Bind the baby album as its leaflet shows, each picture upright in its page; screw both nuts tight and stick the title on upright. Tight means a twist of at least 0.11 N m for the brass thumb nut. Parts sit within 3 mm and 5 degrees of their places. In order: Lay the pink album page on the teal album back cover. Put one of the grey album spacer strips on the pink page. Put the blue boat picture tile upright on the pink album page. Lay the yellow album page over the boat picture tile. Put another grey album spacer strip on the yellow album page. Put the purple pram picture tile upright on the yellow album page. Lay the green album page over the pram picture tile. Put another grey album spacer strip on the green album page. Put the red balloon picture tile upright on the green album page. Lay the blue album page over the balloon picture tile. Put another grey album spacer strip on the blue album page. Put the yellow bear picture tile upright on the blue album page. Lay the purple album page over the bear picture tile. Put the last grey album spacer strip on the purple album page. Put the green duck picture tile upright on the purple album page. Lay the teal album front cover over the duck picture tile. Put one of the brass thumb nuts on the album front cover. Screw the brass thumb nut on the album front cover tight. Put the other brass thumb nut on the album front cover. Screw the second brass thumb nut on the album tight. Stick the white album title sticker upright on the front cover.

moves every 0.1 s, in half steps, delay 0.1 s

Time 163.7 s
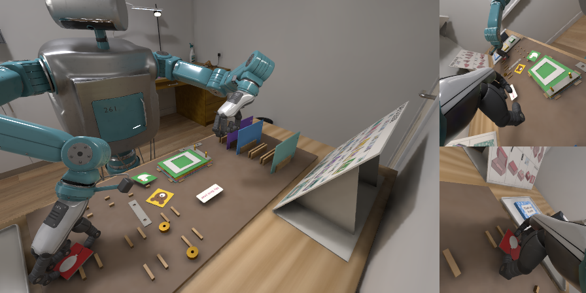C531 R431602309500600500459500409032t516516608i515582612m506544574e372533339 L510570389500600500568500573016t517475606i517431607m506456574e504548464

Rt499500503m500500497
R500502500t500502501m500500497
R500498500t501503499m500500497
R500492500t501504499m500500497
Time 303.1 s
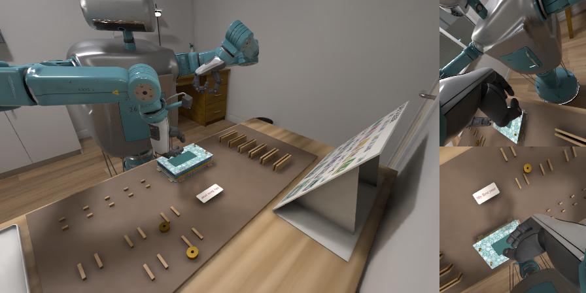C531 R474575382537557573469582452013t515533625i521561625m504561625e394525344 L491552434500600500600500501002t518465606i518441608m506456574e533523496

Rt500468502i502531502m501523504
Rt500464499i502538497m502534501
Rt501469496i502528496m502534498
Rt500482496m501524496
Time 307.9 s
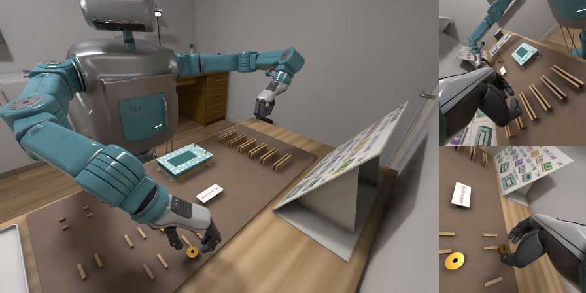C531 R491594313500600500600500508035t515522624i524572626m506572626e408544348 L544570423500600500570500572002t518465606i518441608m506456574e535532502

R500526500
R500520500
R500512500
hold
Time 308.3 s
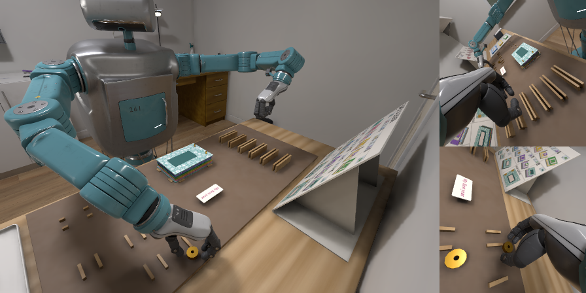C531 R491599313500600500600500508035t515522624i524572626m506572626e409546349 L544570423500600500570500572002t518465606i518441608m506456574e535532502

hold
Rt500502501i500497500m500497500
Rt500504501i500495500m500494500
Ri500495500
Rt500506500i500494500m500494500
Rt500506500i500494500m500494500
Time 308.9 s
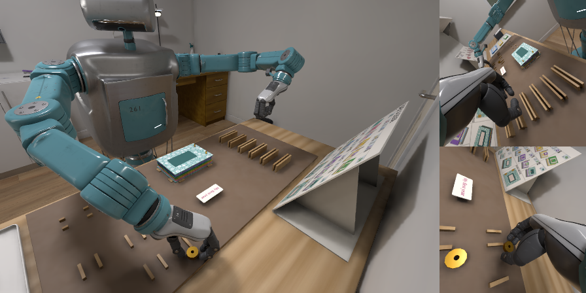C531 R491599313500600500600500508028t516525625i524568626m506567626e409547349 L544570423500600500570500572002t518465606i518441608m506456574e535532502

Rt500506500i500494500m500494500
Rt500505500i500494500m500494500
Rt500504499i500498499m500498499
Rt500510497i499496499m500496498
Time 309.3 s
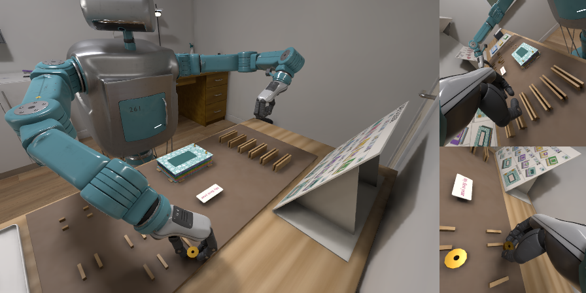C531 R491599313500600500600500508019t516529625i524563626m506562626e409547349 L544570424500600500570500572002t518465606i518441608m506456574e535532502

Rt501516494i499494497m500494496
R500498500t501517494i499492497m500492496
R500478500t501517495i499491497m500491496
R499460503t501514497i499492498m500493498
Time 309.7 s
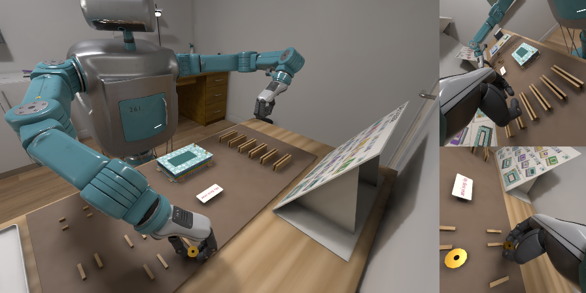C531 R491599313500600500600500508016t516531624i524563625m506561625e409547349 L544570423500600500570500572002t518465606i518441608m506456574e535532502

R499462510500490500500t500511497i499493498m500494498
R497472518500478500500
R498480534500470500500
R496486550500464500500t501512497
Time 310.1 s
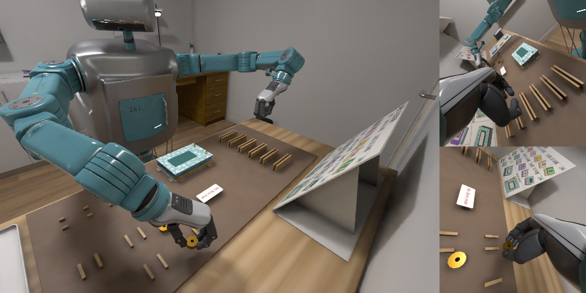C531 R490592315500600500599500515017t516530625i524562625m507561625e409543348 L544570423500600500570500572002t518465606i518441608m506456574e535532502

R495488560500462500500
R495488567500464500500t501513496
R494488573501464502500t501512497
R493490575501462502500t501513496e491496496
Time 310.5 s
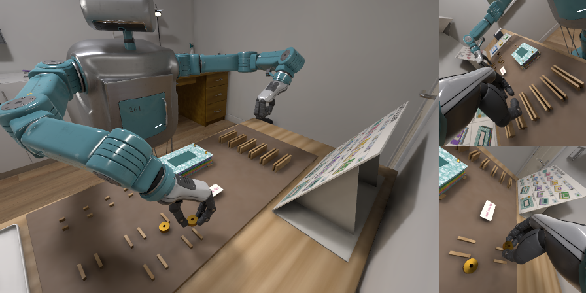C531 R489589327500600499591500541017t516530625i524562625m507561625e406544347 L544570423500600500570500572002t518465606i518441608m506456574e535532502

R494490577502462499500t501515496i498492498m499493497e493496497
R495490579502464499500t502516495e496500498
R493492580503464501500t501514496e503502501
R493494580501462502500t501513497i499493498m500494498
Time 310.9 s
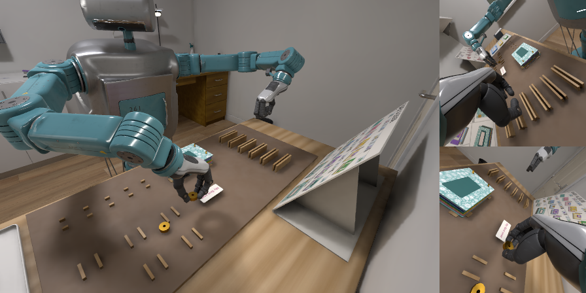C531 R488587342500600499579500562016t516530624i524563625m506561625e404543346 L544570424500600500570500572002t518465606i518441608m506456574e535532502

R494492581500462500500t501514496i499492497
R493494582500464500500t501512497i499493498m500495498
R493494582501464502500
R493496582503462501500
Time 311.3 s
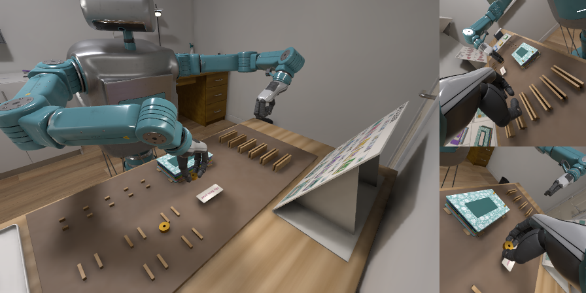C531 R486585361500600499556501583016t516530625i524563625m506561626e406544347 L544570424500600500570500572002t518465606i518441608m506456574e535532502

R494496581503462501500e524498511
R494496581500464500500
R493496580500464500500
R492498578501462502500
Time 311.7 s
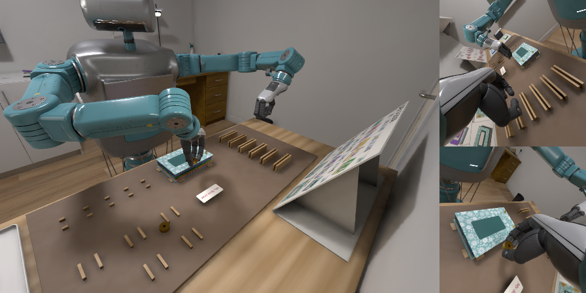C531 R485584379500600500531500595016t516530625i524563626m506561625e411544349 L544570423500600500570500572002t518465606i518441608m506456574e535532502

R494500577501462502500
R495500574500464500500
R495500571502464499500
R495502567502464499500
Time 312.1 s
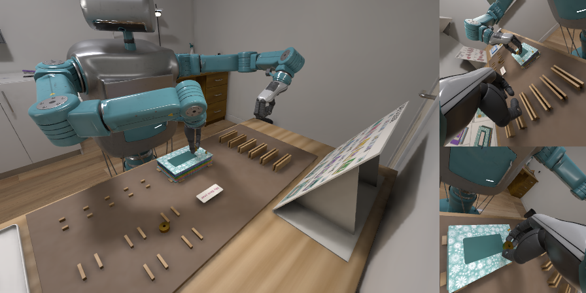C531 R483584395500600500504500600016t516530625i524563626m506561625e418545354 L544570424500600500570500572002t518465606i518441608m506456574e535532502

R495506560501464502500e538498530
R496508550501464502500e536496532
R498508534500470500500
R498510520500480500500
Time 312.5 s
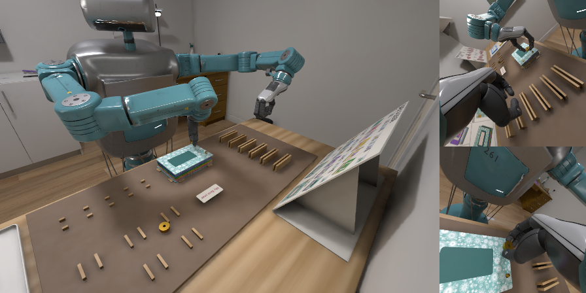C531 R482585408500600500477500597016t516530625i524563626m506561625e426545361 L544570424500600500570500572002t518465606i518441608m506456574e535532502

R500506507500490500500
hold
R500500500
hold
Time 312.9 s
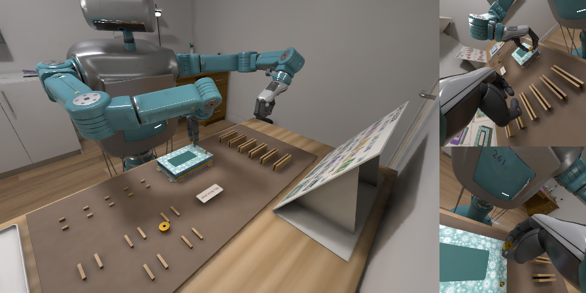C531 R482587411500600500467500594016t516530625i524563626m506561625e429546363 L544570423500600500570500572002t518465606i518441608m506456574e535532502

hold
R502504499503500498500
R502508499506500499500
R501508497
R502506499
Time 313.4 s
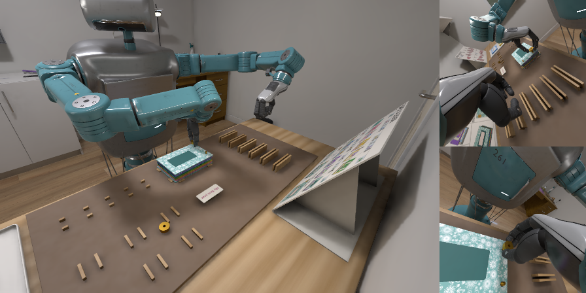C531 R482588411500600503467497594016t516530625i524563626m506561625e428547363 L544570423500600500570500572002t518465606i518441608m506456574e535532502

R500504500
hold
R500502500
R500504500
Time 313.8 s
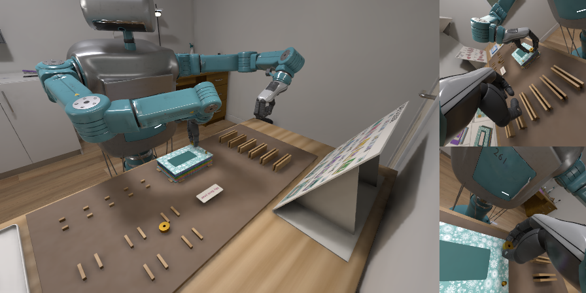C531 R482588411500600503467497594016t516530625i524563626m506561625e428548363 L544570423500600500570500572002t518465606i518441608m506456574e535532502

hold
R500502500
R500504500
R500504500
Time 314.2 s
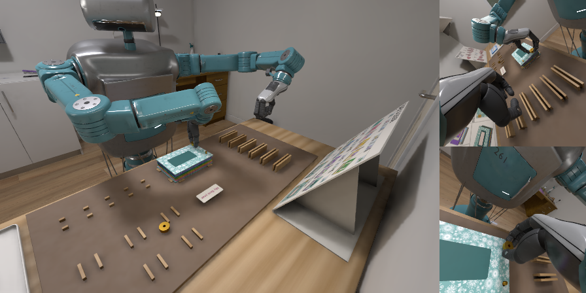C531 R482589411500600503467497594016t516530625i524563626m506561625e428548363 L544570423500600500570500572002t518465606i518441608m506456574e535532502

R500502500
Rt500512497
hold
Rt500513496i499492498
Rt500515495i499491497m500494497
Rt500517495i498490497m500493497
R500502500500504500500t500515495i498491497
R500502500500514500500t500510497i498493498m500496499
R500502500500534500500
R500502500501568502500t501512497i499493498e449502456
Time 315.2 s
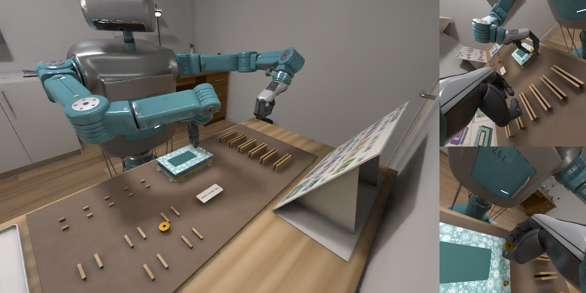C531 R482589411500600503472498596016t515530624i524562625m506561625e427548362 L544570424500600500570500572002t518465606i518441608m506456574e535532502

R502502499501596502500m500495498
R501502497501606502500
R500502500501604502500
R500502500502598503500
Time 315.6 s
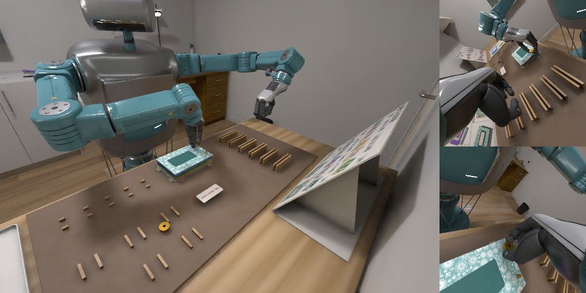C531 R482590411500600502532498595016t515530624i524562625m506561625e415548352 L544570423500600500570500572002t518465606i518441608m506456574e535532502

R500502500504592502500
R500502500501590502500
R500502500501592502500e504496502
R500502500501596502500
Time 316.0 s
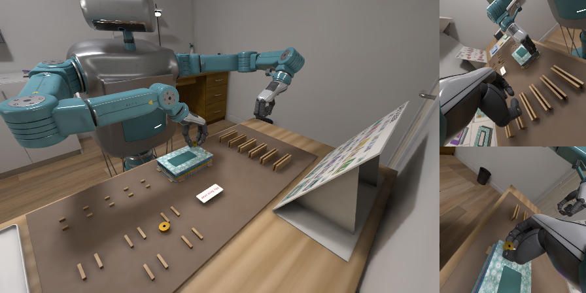C531 R482590411500600502585499552016t514530624i524562625m506561625e408543348 L544570423500600500570500572002t518465606i518441608m506456574e535532502

R501502502501602502500
R501502502499606503500t503512497i499494498
R501502502499608503500
R501502502499608503500e581490562
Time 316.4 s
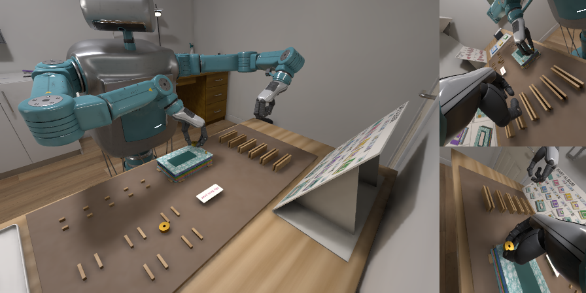C531 R482590411500600503598501482016t514530625i524561625m506561625e416544353 L544570423500600500570500572002t518465606i518441608m506456574e535532502

R501502502499608503500e581450569
R503502501499608503500e574426574
R503500501498608504500e566456575
R503500501498608504500t505513497m500496499e555480572
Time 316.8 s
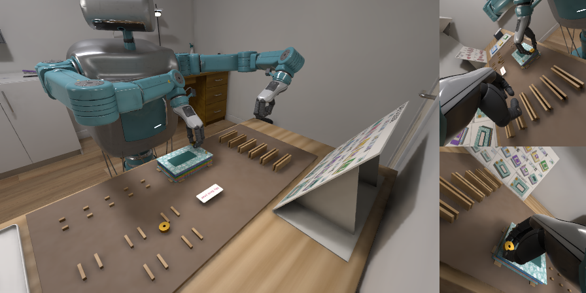C531 R482590411500600504556503417016t514529625i524561625m506561625e432536366 L544570423500600500570500572002t518465606i518441608m506456574e535532502

R503500501499608503500e544482567
R503500501499606503500e532472558
R503500501499602503500e526474552
R504500500498576501500e519486538
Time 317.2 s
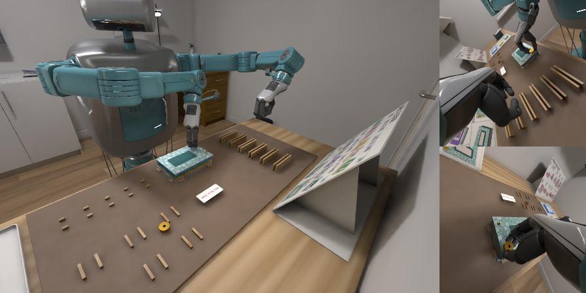C531 R481590411500600504481504402017t515529625i524561625m506561625e441531380 L544570424500600500570500572002t518465606i518441608m506456574e535532502

R504500500498536501500
R502500499500510500500
hold
hold
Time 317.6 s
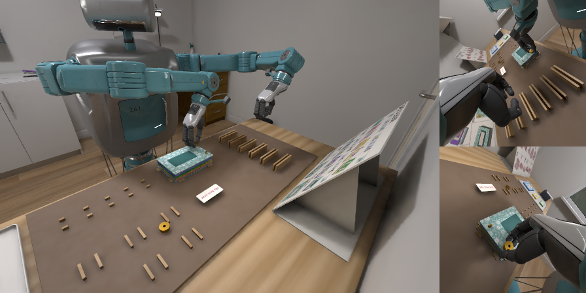C531 R481589411500600503449502414017t515530625i524562625m507561626e443530385 L544570424500600500570500572002t518465606i518441608m506456574e535532502

R503500498498496501500t504511497
R502500499497494499500t502505499i499497499m500498499
R503500501496494500500t500499500i500501500m500501500
R502500499496492500500i500501500
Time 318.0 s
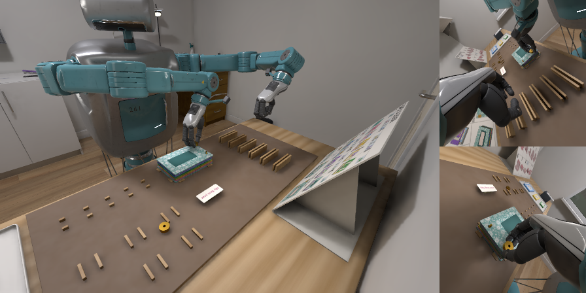C531 R481589411500600502450502413017t515530625i524562625m506561626e443529385 L544570424500600500570500572002t518465606i518441608m506456574e535532502

R502500499497478499500t500498500i500502500m500502500e496484498
R502500499500460500500t500498500i500502500m500502500
R500500500500432500500t500496500i500504500m500504500e486490474
R500500500500406500500t500494500i500507500m500509500e476498454 Le500494500
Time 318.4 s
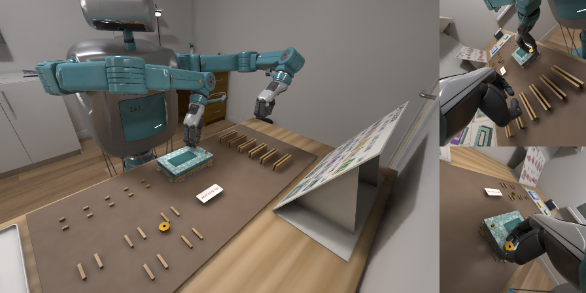C531 R482589411500600500466500406021t515527625i524564625m506563626e443527384 L544570424500600500570500572002t518465606i518441608m506456574e535532502

R500500500500394500500i500505500m500509499e466510439
R500500500500392500500t500498500m500505500e456512431
R500500500501392502500i500501500m500501500
R500500500501390502500e436502424
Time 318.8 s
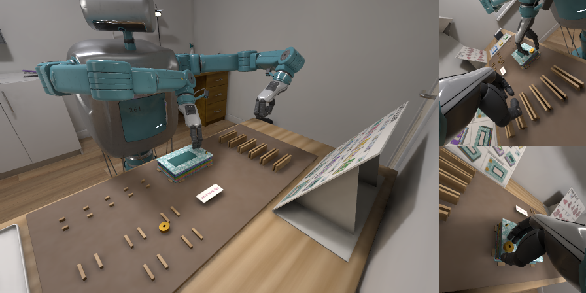C531 R482590411500600500539500408034t515522625i524570625m506572625e436528373 L544570424500600500570500572002t518465606i518441608m506456574e535531502

R500500500502390499500
R499500498502392499500
R499500498501392502500e419498438
R500500500501392502500
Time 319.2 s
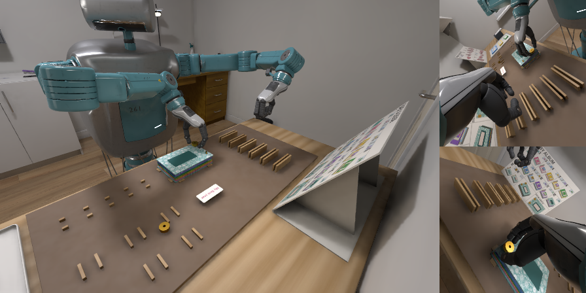C531 R482589411500600500594500465033t515523625i524571625m506571626e422529357 L544570423500600500570500572002t518465606i518441608m506456574e535531502

R502500499503402501500
R501502497503412501500
R503500498503418501500
R503498498503422501500
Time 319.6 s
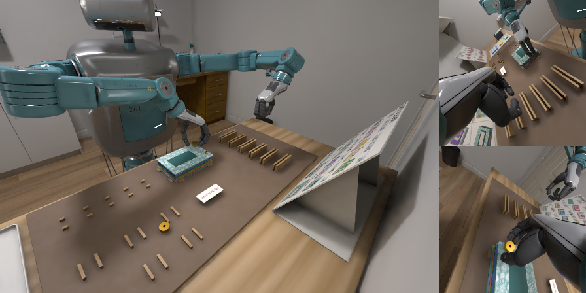C531 R481590411499600499593501537033t515523625i524571625m506571626e410528350 L544570423500600500570500572002t518465606i518441608m506456574e535531502

R503498498502422499500e506544499
R502500499502416499500e520574506
R500502500500410500500
R500500500500402500500
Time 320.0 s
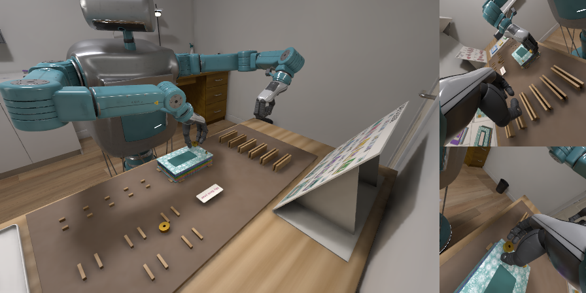C531 R482589411500600500556500583033t515523625i524571625m506571626e412537350 L544570423500600500570500572002t518465606i518441608m506456574e535531502

R501500502500394500500
R501500502500390500500
R501500502500390500500e581496572
R498502501498390501500e578474579
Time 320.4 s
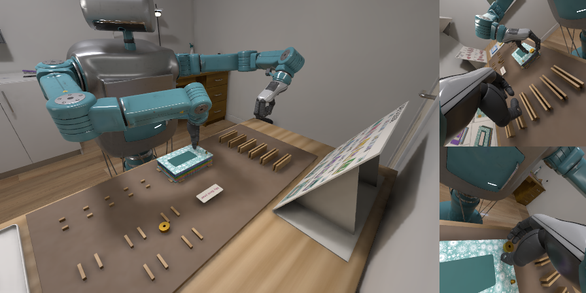C531 R482589411500600500494500600033t515523625i524571625m506571626e425545360 L544570423500600500570500572002t518465606i518441608m506456574e535531502

R500502500497390499500e571466583
R502500499497390499500
R502500499497390499500e549480578
R500500500496390498500e537462567
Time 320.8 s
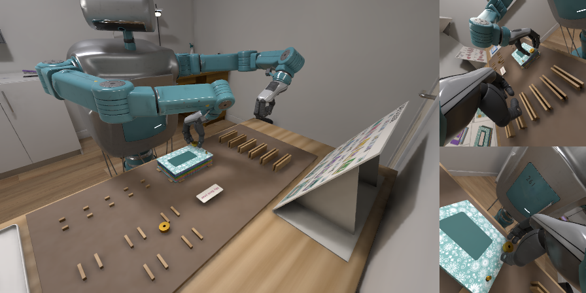C531 R482589411500600502417499556033t515523625i524571625m506571626e439540376 L544570424500600500570500572002t518465606i518441608m506456574e535531502

R501500497496390498500e525446555
R501498497496390498500e518448543
R499500498497398499500
R500500500498436501500
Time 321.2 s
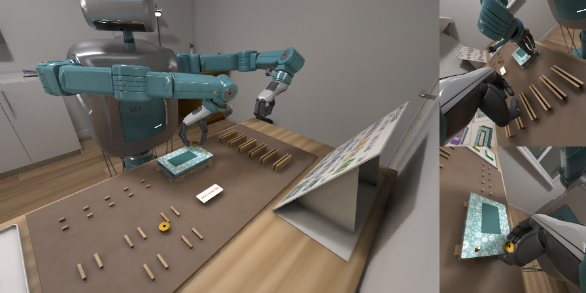C531 R482589411500600501401500488033t515523625i524571625m506571626e445531388 L544570424500600500570500572002t518465606i518441608m506456574e535531502

R500500500498476501500
hold
hold
Rt500505500i500497500m500497500
